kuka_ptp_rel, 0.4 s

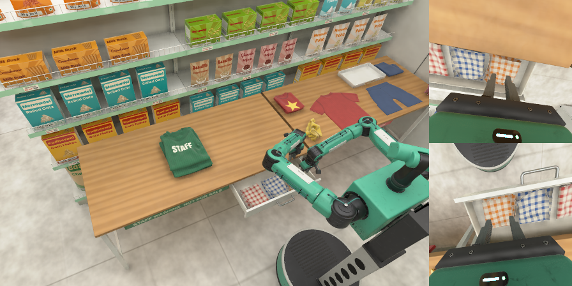R joints 81 16 -103 106 75 -77 93, 469 21 873, 3 1 -100, 0 100 1, 40. L joints 86 17 -106 83 93 -75 -114, 597 26 877, -9 0 -100, 0 -100 0, 21. Torso joints 673. Base. Camera -139 1034 2359, 55 -30 -77, -43 -90 4

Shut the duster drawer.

R: PTP_REL {A1 2.19, A2 2.10, A3 0.63, A4 3.31, A5 0.85, A6 -2.40, A7 1.72}
R: GRIP(44.7)
L: PTP_REL {A1 4.56, A2 8.39, A3 -2.04, A4 12.58, A5 -4.25, A6 2.18, A7 4.80}
L: GRIP(17.1)
SET_torso({t1 -8.4})
